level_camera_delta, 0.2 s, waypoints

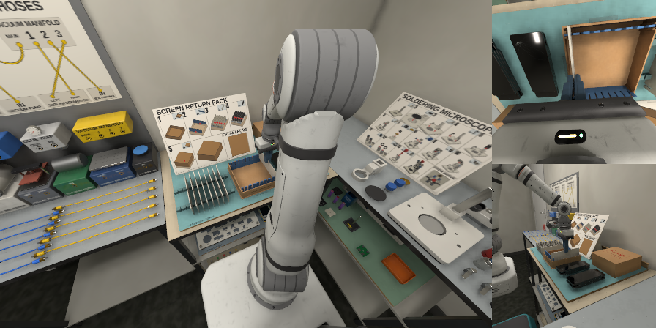R 95 514 517, 0 100 0, -92 0 -39, 2. Base. Head -23 46. Camera 612, 0 72 69, 100 0 0

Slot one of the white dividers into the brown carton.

R500510500500500500498
